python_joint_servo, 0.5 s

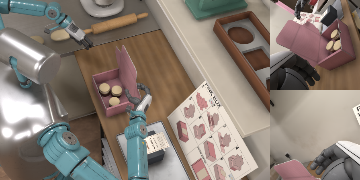R joints 52 69 -63 131 30 -14 127, 433 -103 1157, 5 98 -21, 100 -6 -4, 42, tips 15 18 124, 21 76 125, 4 76 125. L joints 68 88 -73 123 107 -38 -50, 408 291 1061, 30 -6 -95, -35 92 -17, 36, tips 15 -21 124, 21 -72 125, 4 -72 125. Torso joints 381. Base. Camera -64 -740 2353, 35 44 -83, 83 -55 6
right.servo_j([0.906, 1.211, -1.101, 2.294, 0.517, -0.245, 2.210])
right.gripper.move(0.042)
right.move_thumb(0.015, 0.018, 0.124)
right.move_index(0.021, 0.076, 0.125)
right.move_middle(0.004, 0.076, 0.125)
left.servo_j([1.179, 1.532, -1.266, 2.143, 1.865, -0.657, -0.877])
left.gripper.move(0.036)
left.move_thumb(0.015, -0.021, 0.124)
left.move_index(0.021, -0.072, 0.125)
left.move_middle(0.004, -0.072, 0.125)
torso.move(0.381)
base.move(0.000, 0.000, 0.000)

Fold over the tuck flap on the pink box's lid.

right.servo_j([0.520, 0.919, -0.743, 2.221, 0.125, -0.323, 2.432])
right.move_thumb(0.015, 0.018, 0.125)
right.move_index(0.021, 0.075, 0.126)
right.move_middle(0.005, 0.076, 0.126)
left.servo_j([1.182, 1.534, -1.263, 2.147, 1.862, -0.660, -0.871])
left.move_index(0.022, -0.073, 0.126)
left.move_middle(0.004, -0.073, 0.125)
torso.move(0.380)
